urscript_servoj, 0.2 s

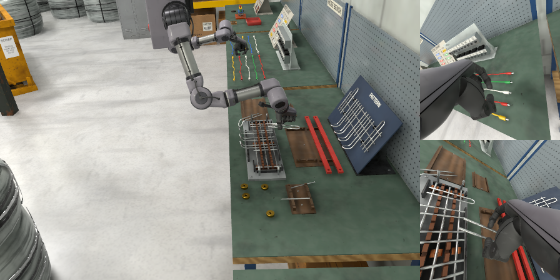R joints 7 28 92 57 -75 -52, 477 -357 99, 0 0 -100, 62 78 0, 12, tips 15 27 109, 22 61 110, 5 45 63, -12 43 56, -28 40 51. L joints -11 34 119 8 -77 46, 420 439 192, 0 0 -100, -86 -50 0, 2, tips 15 -34 108, 22 -59 109, 5 -43 74, -11 -40 66, -27 -38 60. Torso joints 637. Base. Camera 51 -1788 955, 5 85 -52, 99 -10 -7
servoj([0.1251, 0.4886, 1.6060, 0.9937, -1.3130, -0.9101]) # right
rq_move(224) # right
set_thumb([0.015, 0.027, 0.109]) # right
set_index([0.022, 0.061, 0.110]) # right
set_middle([0.005, 0.045, 0.063]) # right
set_ring([-0.012, 0.043, 0.056]) # right
set_little([-0.028, 0.040, 0.051]) # right
servoj([-0.1967, 0.5900, 2.0848, 0.1334, -1.3505, 0.8083]) # left
rq_move(250) # left
set_thumb([0.015, -0.034, 0.108]) # left
set_index([0.022, -0.059, 0.109]) # left
set_middle([0.005, -0.043, 0.074]) # left
set_ring([-0.011, -0.040, 0.066]) # left
set_little([-0.027, -0.038, 0.060]) # left
set_torso([0.637])
set_base([0.000, 0.000, 0.0000])

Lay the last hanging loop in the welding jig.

servoj([0.1066, 0.5461, 1.5975, 1.0678, -1.3078, -0.9573]) # right
rq_move(255) # right
set_thumb([0.017, 0.038, 0.104]) # right
set_index([0.021, 0.051, 0.105]) # right
set_little([-0.027, 0.040, 0.052]) # right
servoj([-0.1968, 0.5888, 2.0849, 0.1325, -1.3506, 0.8080]) # left
set_ring([-0.011, -0.041, 0.065]) # left
